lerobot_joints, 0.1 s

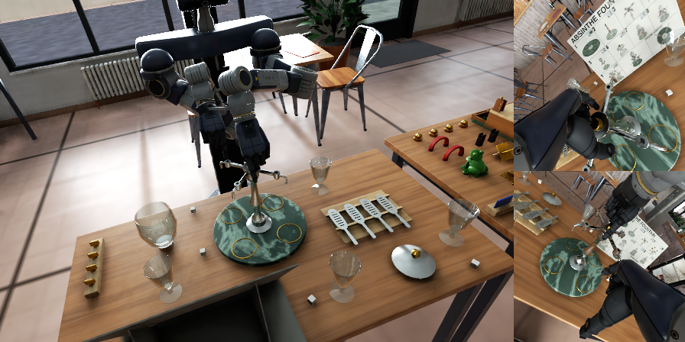R joints -60 55 36 120 -51 -115 -16, 421 -74 226, 0 0 -100, 100 0 0, 71, tips 15 -12 123, 16 105 124, 6 43 75, -10 41 67, -22 39 61. L joints 0 93 -68 57 57 -94 51, 605 -27 248, -15 1 -99, -99 -1 15, 48, tips 15 -4 124, 15 -89 125, 6 -43 74, -10 -40 66, -21 -39 59. Torso joints 457. Base. Camera 1288 -164 765, -78 18 -61, 30 95 -10
{"right_j1.pos": -59.9, "right_j2.pos": 54.8, "right_j3.pos": 35.6, "right_j4.pos": 119.8, "right_j5.pos": -50.9, "right_j6.pos": -115.2, "right_j7.pos": -16.3, "right_grip.pos": 74, "right_thumb_x.pos": 15.1, "right_thumb_y.pos": -12.2, "right_thumb_z.pos": 123.0, "right_index_x.pos": 15.6, "right_index_y.pos": 105.2, "right_index_z.pos": 123.9, "right_middle_x.pos": 6.2, "right_middle_y.pos": 43.4, "right_middle_z.pos": 74.6, "right_ring_x.pos": -10.3, "right_ring_y.pos": 40.7, "right_ring_z.pos": 67.2, "right_little_x.pos": -21.7, "right_little_y.pos": 39.0, "right_little_z.pos": 61.4, "left_j1.pos": -0.1, "left_j2.pos": 93.2, "left_j3.pos": -68.3, "left_j4.pos": 56.9, "left_j5.pos": 56.8, "left_j6.pos": -93.6, "left_j7.pos": 51.3, "left_grip.pos": 50, "left_thumb_x.pos": 15.0, "left_thumb_y.pos": -3.8, "left_thumb_z.pos": 124.2, "left_index_x.pos": 15.2, "left_index_y.pos": -89.4, "left_index_z.pos": 125.4, "left_middle_x.pos": 5.7, "left_middle_y.pos": -43.5, "left_middle_z.pos": 73.9, "left_ring_x.pos": -9.7, "left_ring_y.pos": -39.9, "left_ring_z.pos": 65.8, "left_little_x.pos": -21.2, "left_little_y.pos": -38.8, "left_little_z.pos": 59.5, "t1.pos": 457.4, "forward.pos": 0.0, "left.pos": 0.0, "turn_left.pos": 0.0}

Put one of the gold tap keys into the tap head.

{"right_j1.pos": -59.4, "right_j2.pos": 56.5, "right_j3.pos": 37.9, "right_j4.pos": 120.8, "right_j5.pos": -51.9, "right_j6.pos": -114.8, "right_j7.pos": -20.3, "right_grip.pos": 57, "right_thumb_x.pos": 15.1, "right_thumb_y.pos": 1.0, "right_thumb_z.pos": 124.2, "right_index_x.pos": 15.0, "right_index_y.pos": 93.0, "right_index_z.pos": 125.1, "right_middle_x.pos": 6.2, "right_middle_y.pos": 43.4, "right_middle_z.pos": 74.5, "right_ring_x.pos": -10.4, "right_ring_y.pos": 40.6, "right_ring_z.pos": 66.4, "right_little_x.pos": -21.4, "right_little_y.pos": 39.0, "right_little_z.pos": 59.9, "left_j1.pos": -0.3, "left_j2.pos": 94.4, "left_j3.pos": -67.8, "left_j4.pos": 56.2, "left_j5.pos": 57.3, "left_j6.pos": -94.5, "left_j7.pos": 50.7, "left_grip.pos": 49, "left_thumb_x.pos": 14.8, "left_thumb_y.pos": -3.6, "left_thumb_z.pos": 124.0, "left_index_x.pos": 15.3, "left_index_y.pos": -89.3, "left_index_z.pos": 125.4, "left_middle_x.pos": 5.7, "left_middle_y.pos": -43.5, "left_middle_z.pos": 74.0, "left_ring_x.pos": -9.7, "left_ring_y.pos": -39.9, "left_ring_z.pos": 65.9, "left_little_x.pos": -21.1, "left_little_y.pos": -38.8, "left_little_z.pos": 59.5, "t1.pos": 455.0, "forward.pos": 0.0, "left.pos": 0.0, "turn_left.pos": 0.0}
